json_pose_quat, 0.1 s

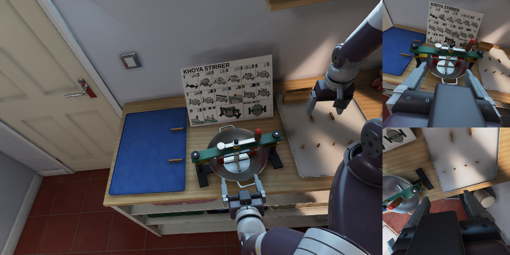R 140 -414 289, 0 0 -100, -98 -18 0, 84. L 380 -131 229, 29 -87 -40, -95 -32 0, 94. Base. Camera 339 147 937, 29 -52 -80, -95 -26 -18
{"right": {"position": [0.140, -0.414, 0.289], "rotation": [0.002, 0.768, -0.640, -0.001], "gripper": 0.084}, "left": {"position": [0.380, -0.131, 0.229], "rotation": [0.320, 0.677, -0.489, 0.447], "gripper": 0.094}, "base": [0.000, 0.000, 0.000]}

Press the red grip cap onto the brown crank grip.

{"right": {"position": [0.161, -0.408, 0.288], "rotation": [0.001, 0.722, -0.692, 0.002], "gripper": 0.080}, "left": {"position": [0.381, -0.131, 0.229], "rotation": [0.320, 0.678, -0.489, 0.446]}}
